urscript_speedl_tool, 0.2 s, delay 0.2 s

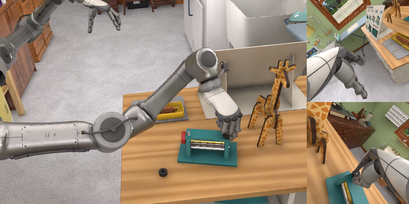R 174 647 777, -1 100 1, 50 1 -87, 12, tips 15 31 134, 17 69 136, 7 49 68, -11 46 60. L -256 492 1343, 0 100 0, -98 0 -17, 104, tips 9 10 133, 25 -112 135, 6 -113 135, -11 -113 131. Camera 758, -5 55 83, 100 8 0

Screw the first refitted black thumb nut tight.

speedl(in_tool([0.000, 0.001, 0.000, 0.00, 0.00, 0.00]), a=5) # right
rq_move(218) # right
set_thumb([-0.001, -0.031, 0.007]) # right
set_index([-0.001, 0.034, 0.006]) # right
set_middle([0.000, 0.000, 0.000]) # right
set_ring([0.000, 0.000, 0.000]) # right
speedl(in_tool([-0.001, 0.000, 0.001, 0.00, 0.00, 0.00]), a=5) # left
rq_move(0) # left
set_thumb([0.000, 0.000, 0.000]) # left
set_index([0.000, 0.000, 0.000]) # left
set_middle([0.000, 0.000, 0.000]) # left
set_ring([0.000, 0.000, 0.000]) # left
